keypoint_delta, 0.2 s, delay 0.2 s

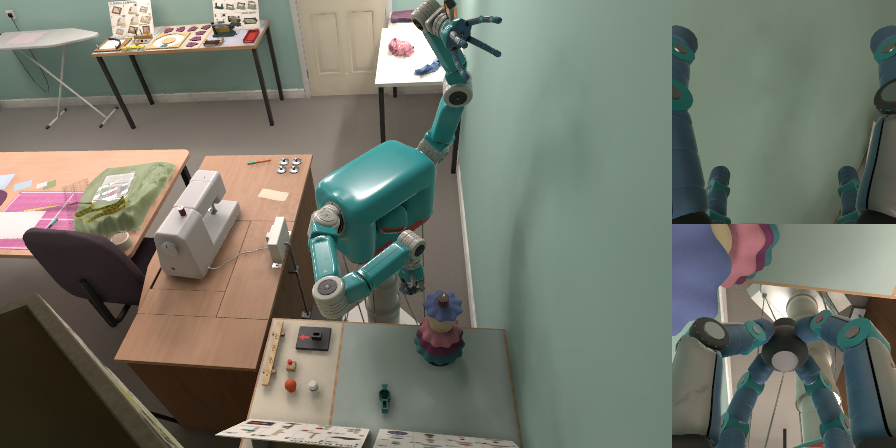R 118 1236 925, 1 100 0, -70 1 72, 23, tips 0 -18 122, 19 0 122, 0 18 123, -17 0 122. L 309 527 1117, 51 13 -85, -73 -46 -51, 126, tips 0 73 123, 73 0 123, 0 -73 123, -73 0 123. Base. Camera 2326, -8 70 71, 99 11 0

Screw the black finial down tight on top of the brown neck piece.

R536457481495500516506500482t500523486i470500480m500467477r532500477 L500500500 B500500500
